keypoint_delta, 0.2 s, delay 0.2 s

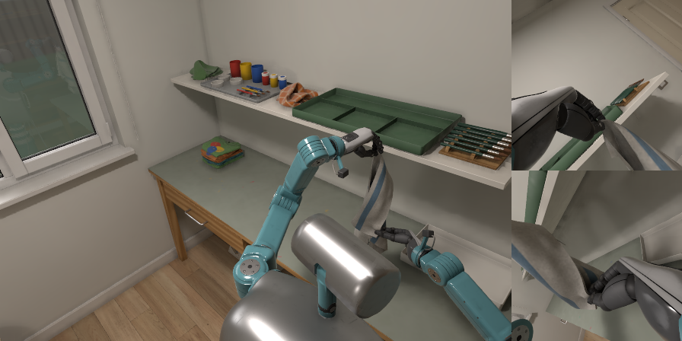R 321 766 823, -83 8 55, 54 35 76, 0, tips 14 42 124, 22 48 125, 5 49 125. L 308 524 901, 63 71 32, -63 71 -32, 0, tips 15 -46 122, 22 -57 126, 5 -47 121. Base. Camera 1875, -5 52 85, 100 9 0

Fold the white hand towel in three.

R517450466515553508519548506t507540476i495472484m500487492 L492502504498502501498502501t505468480i497530484m500504497 B500500500
